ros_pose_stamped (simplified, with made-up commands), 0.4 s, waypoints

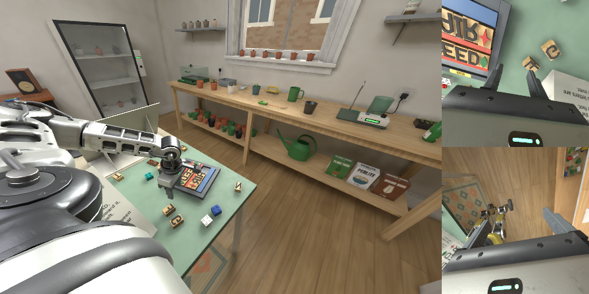R 312 -345 1241, 0 0 -100, 0 -100 0, 110. L 271 428 903, -5 12 -99, -91 -42 -1, 51. Base. Head 40 36. Camera 107 56 1374, 62 52 -59, 64 -77 0
right_pose: {position: {x: 0.3119, y: -0.3453, z: 1.2408}, orientation: {x: 1.000, y: -0.001, z: 0.000, w: 0.000}}
right_gripper: {position: 0.1100}
left_pose: {position: {x: 0.2715, y: 0.4285, z: 0.9026}, orientation: {x: -0.841, y: 0.537, z: 0.054, w: 0.038}}
left_gripper: {position: 0.0507}
base: {forward: 0.0000, left: 0.0000, turn_left: 0.000}
head: {pan: 0.698, tilt: 0.629}

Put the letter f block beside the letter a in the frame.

left_pose: {position: {x: 0.2257, y: 0.4216, z: 0.8865}, orientation: {x: -0.694, y: 0.715, z: 0.061, w: 0.060}}
left_gripper: {position: 0.0540}
